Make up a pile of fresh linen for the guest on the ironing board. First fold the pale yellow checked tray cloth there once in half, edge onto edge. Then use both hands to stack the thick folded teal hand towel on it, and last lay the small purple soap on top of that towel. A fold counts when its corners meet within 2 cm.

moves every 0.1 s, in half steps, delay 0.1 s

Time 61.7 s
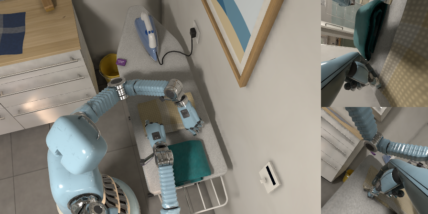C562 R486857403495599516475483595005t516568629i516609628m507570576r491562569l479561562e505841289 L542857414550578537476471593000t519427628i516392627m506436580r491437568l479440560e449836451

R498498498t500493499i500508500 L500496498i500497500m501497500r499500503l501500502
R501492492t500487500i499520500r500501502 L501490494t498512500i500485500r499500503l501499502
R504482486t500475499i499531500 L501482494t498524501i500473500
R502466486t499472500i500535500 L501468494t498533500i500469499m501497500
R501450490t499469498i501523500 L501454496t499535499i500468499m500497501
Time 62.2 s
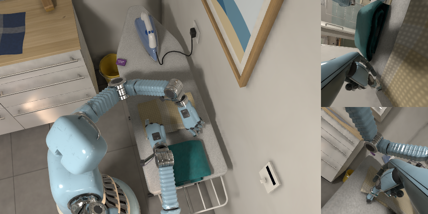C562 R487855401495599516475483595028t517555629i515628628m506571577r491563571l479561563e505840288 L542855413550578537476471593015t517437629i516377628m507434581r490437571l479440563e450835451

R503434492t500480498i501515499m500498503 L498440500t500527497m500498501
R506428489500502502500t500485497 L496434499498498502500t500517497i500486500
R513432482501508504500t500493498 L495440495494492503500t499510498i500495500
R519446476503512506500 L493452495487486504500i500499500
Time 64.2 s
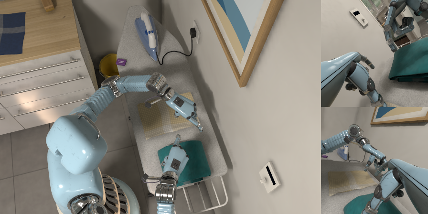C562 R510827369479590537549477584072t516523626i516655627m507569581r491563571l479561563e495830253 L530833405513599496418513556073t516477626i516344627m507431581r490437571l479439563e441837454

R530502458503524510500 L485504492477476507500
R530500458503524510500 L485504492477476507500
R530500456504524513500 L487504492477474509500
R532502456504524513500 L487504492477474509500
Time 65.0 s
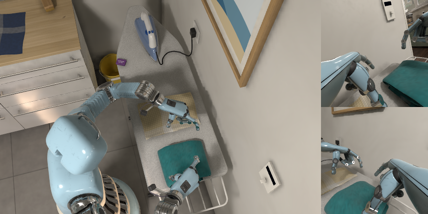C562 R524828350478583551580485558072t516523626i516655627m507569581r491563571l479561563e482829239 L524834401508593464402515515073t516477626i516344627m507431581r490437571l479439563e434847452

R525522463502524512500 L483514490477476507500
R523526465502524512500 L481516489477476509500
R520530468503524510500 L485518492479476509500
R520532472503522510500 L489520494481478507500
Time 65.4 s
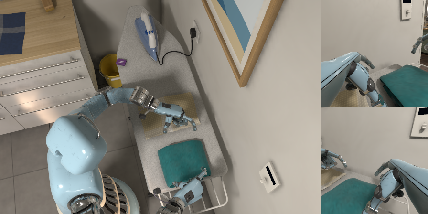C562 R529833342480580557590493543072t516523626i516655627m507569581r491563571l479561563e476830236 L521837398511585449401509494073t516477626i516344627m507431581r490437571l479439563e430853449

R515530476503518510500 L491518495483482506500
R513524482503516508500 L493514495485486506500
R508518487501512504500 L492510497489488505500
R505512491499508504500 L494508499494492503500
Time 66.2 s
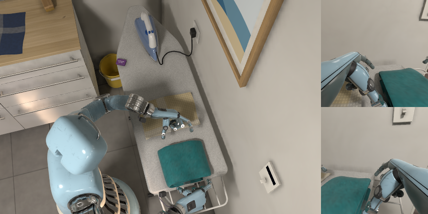C562 R534840336483577562597500525072t516523626i516655627m507569581r491563571l479561563e472835235 L518841396517576438403500474073t516477626i516344627m507431581r490437571l479439563e427860443

R500504500 L500504500
R500518502 L500514498
R497534504 L499530496
R497548506 L499544494
R497556508 L499552494
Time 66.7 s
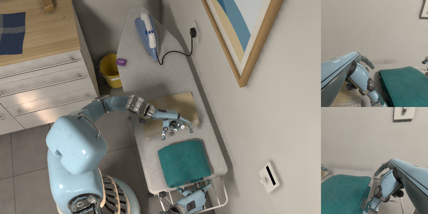C562 R534844336483577562597500525072t516523626i516655627m507569581r491563571l479561563e471837236 L518845396516577438403500475073t516477626i516344627m507431581r490437571l479439563e425862442

R497556508 L501554494
R497546508 L501546494
R497534504 L501532496
R498520502 L498520498
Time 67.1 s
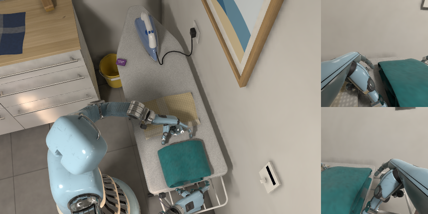C562 R533856338483577562597500526072t516523626i516655627m507569581r491563571l479561563e466845238 L518856394516576438403500475073t516477626i516344627m507431581r490437571l479439563e418866438

R498508502 L498508498
L500502500
R500500500
hold
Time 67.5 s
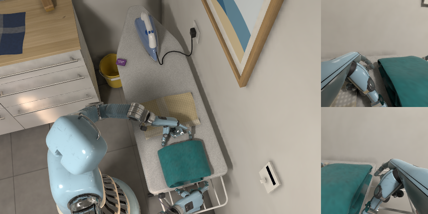C562 R533859338483577562597500525072t516523626i516655627m507569581r491563571l479561563e465846238 L518858394516576438403500475073t516477626i516344627m507431581r490437571l479439563e416867437

hold
R497500506 L501500494
R496500512 L502500488
R496500514 L504500486
R496498516 L504498486
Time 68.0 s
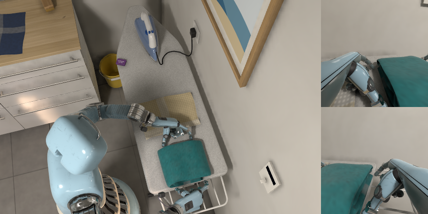C562 R533859339483577562597500525072t516523626i516655627m507569581r491563571l479561563e466847239 L519858393517576438403500474073t516477626i516344627m507431581r490437571l479439563e417868436

R494498517 L504498484
R494498515 L504498484
R496500512t501500500 L502500486
R496498512 L501500490t502500500i501501500
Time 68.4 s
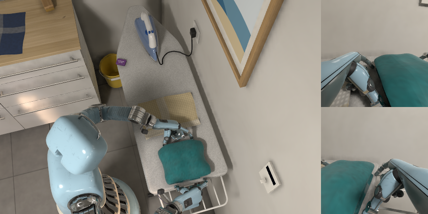C562 R532859342483577562597500525073t516523626i516655627m507569581r491563571l479561563e468849241 L520858390516577438403500475073t515478626i516344627m507431581r490437571l479439563e419869435

R497492506 L501494494
R498488502t501499500i501500501 L500488498
R500482500 L500480500t501500500
R500476500 L500474500
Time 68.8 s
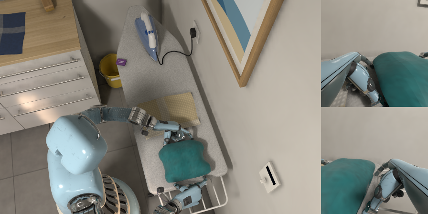C562 R532858344483577562597500525073t516523626i516655627m507569581r491563571l479561563e469849243 L520857388516577438403500475072t517477626i516346627m507431581r490437571l479439563e421869434

R500470500 L500472500i500499500
R500470500 L498470500
R498472500 L498472500
R498476500 L500476500
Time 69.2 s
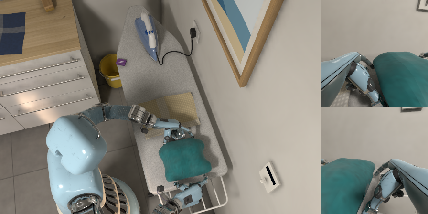C562 R532852344483577562597500525073t516522626i516655628m507569581r491563571l479561563e472847242 L520852389516577438403500475072t517477626i516345627m507431581r490437571l479439563e425867436

R498486502 Lt500501500
R500496502t500501500i500500499 L500496498
hold
hold
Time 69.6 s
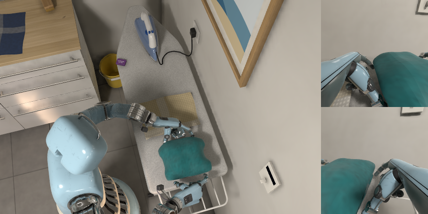C562 R532849344483577562597500525073t516522626i516655628m507569581r491563571l479561563e473845242 L520849389516577438403500474073t516478626i516345628m507431581r490437571l479439563e427865437

Li501499500
R497500504 L497498504
R496498512 L496498512
R493498523i501501500 L493500521t500499500
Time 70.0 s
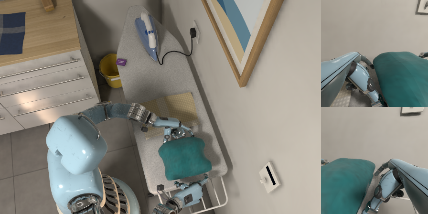C562 R532849344483577562597500525072t516523626i516655627m507569581r491563571l479561563e473845243 L520848389516576438403500474073t516478626i516344628m507431581r490437571l479439563e427865437

R489498535 L489500535
R486498546t501499500 L486498546
R482498558 L484498558i500500499
R480498570 L482498570
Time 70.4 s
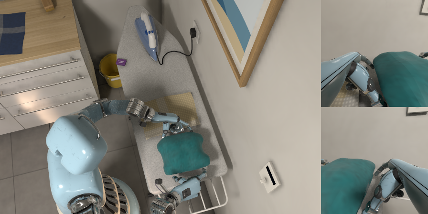C562 R530849351483577562597500525073t516523626i517656627m507569581r491563571l479561563e478849249 L518848396516577438403500475073t516477626i517344628m507431581r490437571l479439563e422864440

R477498580 L477498580
R476498586 L476498586t500501500e449484519
R474498587 L476498586e454486514
R474498587i500500501 L476500586
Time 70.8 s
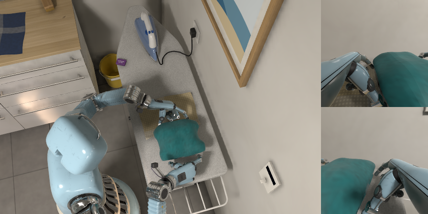C562 R526848368483577562597500525073t517522626i517656627m507569581r491563571l479561563e487854266 L514848413516576438403500475073t516477626i516345627m507431581r490437571l479439563e411860446

R474496587 L476500586i500500501
R474498587e522504592 L476498586
R474498585i500499500e516500589 L476498586
R477498582e509498586 L477500582
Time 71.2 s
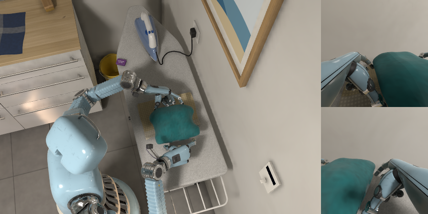C562 R520848388484577562597500525073t517522626i516656628m507569581r491563571l479561563e493857287 L509848433516576438403500475073t516478626i516344627m507431581r490437571l479439563e402856449

R478500576t500501500e502498577 L478502574
R481508562e496500558 L482508560
R489520539e492508529 L489520539
R494528517i500500499e489512507 L495530520t501499500
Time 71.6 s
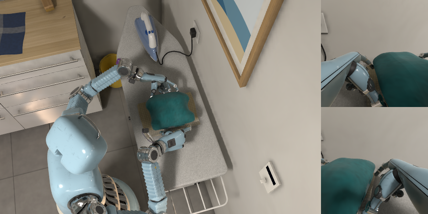C562 R516849405483577562597501525072t516523626i516655628m507569581r491563571l479561563e494856303 L504849449517576437403500475073t516478626i516345628m507431581r490437571l479439563e398854450

R497528506e489512494 L499528504
R500520500 L498520500
R501514494t500499500 L497514504t501500500i501501500
R502510488i501501500 L497510508
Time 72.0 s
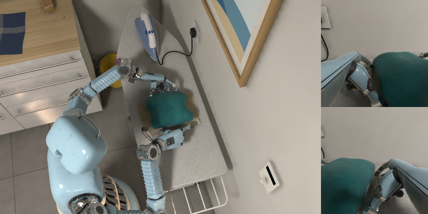C562 R515855407484577562597500525072t516523626i516655627m507569581r491563571l479561563e492859304 L504854452516576438403500475072t516477626i516345628m507431581r490437571l479439563e397856449

R502508486 L497508510t501501500
R502506484 L496508512
R504504484500502500500 L496504514500502500500
R504502484 L496502516i499499500
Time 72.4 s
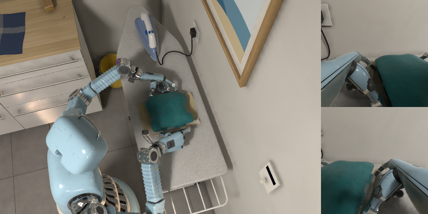C562 R516857404484577562597500525073t516522626i516656627m507569581r491563571l479561563e491860300 L503857454516576438403500475072t517477626i517346628m507431581r490437571l479439563e397856448

R504502484i500500501 L496502516
R504502486 L496502512t499500500
L497500506
hold
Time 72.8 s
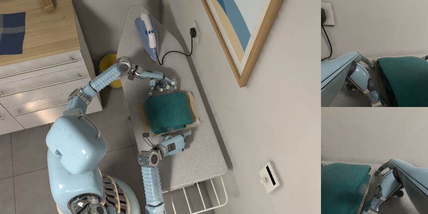C562 R517857401484577562597500525073t516522626i517656628m507569581r491563571l479561563e490860297 L502857458516576437403500475073t517478626i516345628m507431581r490437571l479439563e397855449

hold
hold
R502492488 L497492510t500492501i500508500
R503480478 L493484519t500491503i500512500
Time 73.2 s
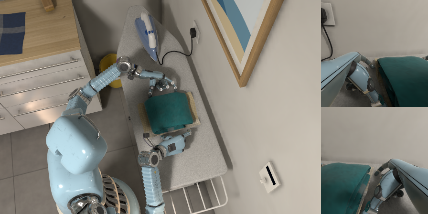C562 R517857401484577562597500525073t516522626i517656628m507569581r491563571l479561563e490860297 L502857458516576437403500475073t516477626i516345628m507431581r490437571l479439563e397855449

R503464476e518482488 L493468523t500489500i500511499
R505448478e525474495 L493452525t500493499i500511499
R505430476e530468504 L491434525t500487499i500511500
R506420469e534460505 L484426526502498500500t500491500i500512500
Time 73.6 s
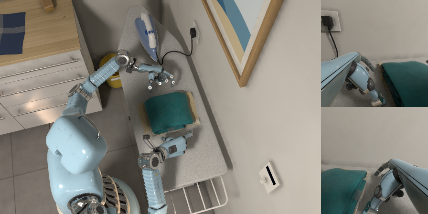C562 R518848396484577562597500524073t516522626i517656628m507569581r491563571l479561563e494857295 L500849464516576437403500475053t516465627i516361627m507431581r490437572l479439563e398851452

R507422450494500497500e537454493 L476438527505492505500i500512500
R507430432488500496500 L466458530509484509500t500495499i500505500
R508444424484498496500 L456478530511476512500t500493500i500505500
R506456424484498496500 L451490532512472514500t500499500i501502500
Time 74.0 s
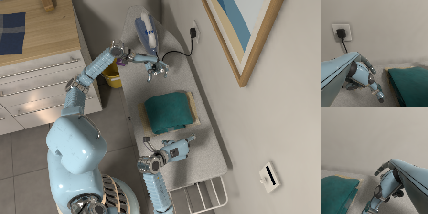C562 R519832384485580558597500525073t516522626i517656628m507569581r491563571l479561563e501848293 L495837471518580443406497467039t516457628i516373627m507431582r490437571l479439563e396843457

R505468432486498496500 L451498534514472516500t500499500i501504500m500501497r500500497l501500497
R506474444488498496500e516458458 L449502535514472516500t500496500i500501500m500501500r501500500l501500500
R505482460490500499500e516454460 L447502535516472514500t500496500m500500501r500500501
R504488472494500499500e508464469 L447502535514472514500t500496500m500500501
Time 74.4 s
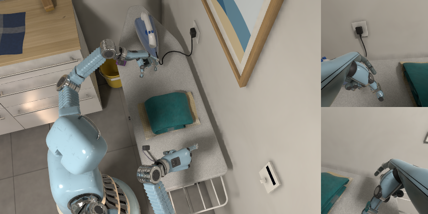C562 R520826370487585550597499526073t516522626i517656628m507569581r491563571l479561563e505840284 L483837479520587456416492446034t517454628i517376627m507431581r491437570l480439562e386839457

R502492486496500499500 L449504535514472516500t499496500i500499500
L449504535514472516500t499495500
R500500500 L449504537514472516500t499499500i500502500m500500499r500500499l500500499
L449504535514472516500t500497500i500500501r500500499l501500500
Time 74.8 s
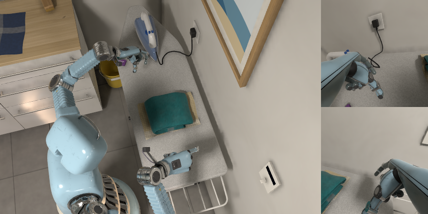C562 R521825367487587548597500525073t516522626i517656628m507569581r491563571l479561563e506835280 L472838488518594470431491428030t516449628i516375627m507431582r490437572l480439563e378835456

L449504535514472516500t500499500i500503500m500501498l501500499
L449504535514472516500t500498500i500499500m500501500r500500501l501500500
L449504535514472516500
L449504535514470516500
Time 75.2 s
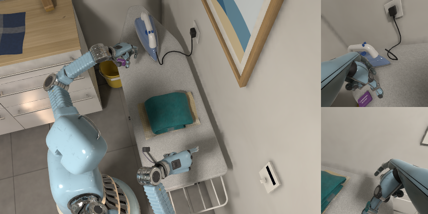C562 R521825367487587548597500526073t516522626i517656628m507569581r491563571l479561563e506835280 L461839497513598484449492414028t517448628i516376627m507431581r491437571l480439563e373832455

L451506534514470516500
L456508530514472516500
L462512527512476514500
L471516522511480512500
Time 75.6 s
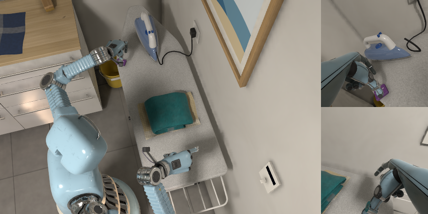C562 R521825367487587548597500525073t516522626i517656628m507569581r491563571l479561563e506835280 L450841505504600496470497405029t517448628i516375627m507431582r491437572l479440563e371829455

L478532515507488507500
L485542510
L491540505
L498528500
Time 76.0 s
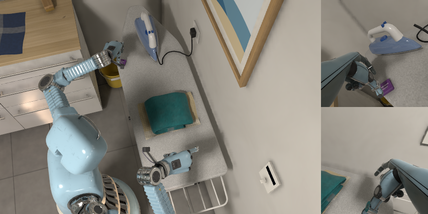C562 R521825367487587548597500525073t516522626i517656628m507569581r491563571l479561563e506835280 L445848508500600500477500403029t517448628i516375627m507431582r491437572l479440563e369831453

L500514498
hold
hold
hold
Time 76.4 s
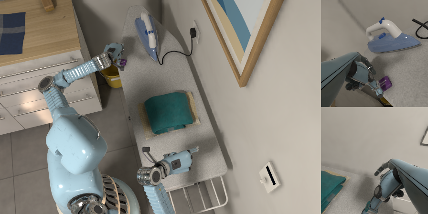C562 R521825367487587548597500525073t516522626i517656628m507569581r491563571l479561563e506835280 L445851508500600500477500403029t517448628i516375627m507431582r491437572l479440563e368833451

hold
hold
L509500507500498500500
L520500515500496500500
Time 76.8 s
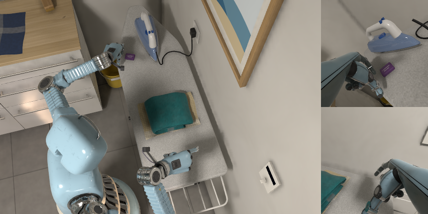C562 R521825367487587548597500525073t516522626i517656628m507569581r491563571l479561563e506835280 L446851508500600500477500403029t517448628i516375627m507431582r491437572l479440563e368833451

L531500524500494500500
L536500529500494500500
L536506529500492500500
L533516527502492500500
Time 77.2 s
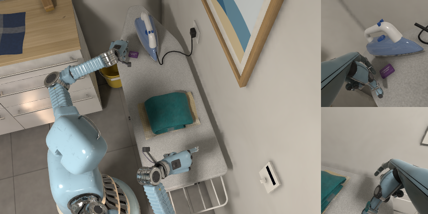C562 R521825367487587548597500525073t516522626i517656628m507569581r491563571l479561563e506835280 L453851514500600500481500402029t517448628i516375627m507431582r491437572l479440563e375831456

L520526515
L507530505
L500524500
L498524500498500500500
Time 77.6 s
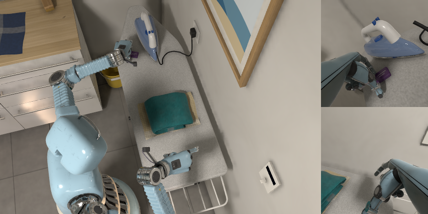C562 R521825367487587548597500525073t516522626i517656628m507569581r491563571l479561563e506835280 L457855517500600502484502401028t517448628i516376627m507431582r491437572l479440563e380831458

Li500499501
Li500498502
hold
hold
L498508500t499500500i500496503
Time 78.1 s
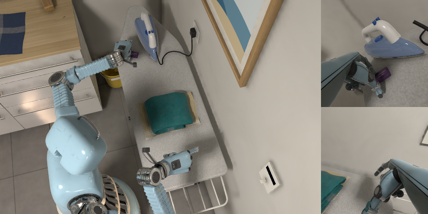C562 R520825367487587548597500526073t516522626i517656628m507569581r491563571l479561563e506835280 L457856517501600503484503401028t517448628i516376626m507431582r491437572l479440563e379832458

L500494500
L509484509i501496502
L520480517496502501500e520476517
L522484517i500501499
